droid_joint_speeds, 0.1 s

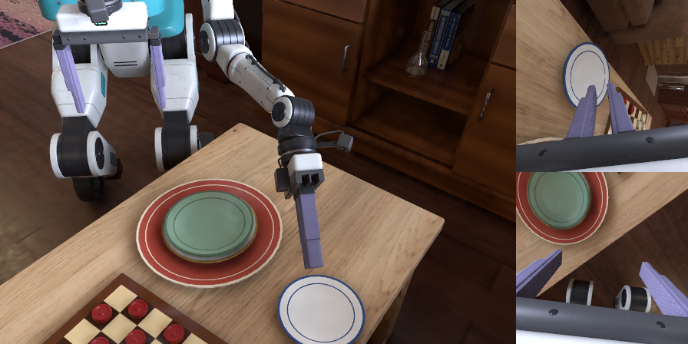R joints 91 0 -93 79 -88 87 -100, 435 71 678, 0 0 -100, 0 -100 0, 128. L joints 24 2 23 68 19 -40 57, 681 376 507, 82 2 -57, 57 2 82, 18. Torso joints 123. Camera 1153 229 1115, -75 9 -65, 11 99 1

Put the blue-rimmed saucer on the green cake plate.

[0.00, 0.00, 0.00, 0.00, 0.00, 0.00, 0.00, 0.00, 0.43, 0.17, -0.07, -0.99, 0.17, 0.51, -0.20, 0.86, 0.000]
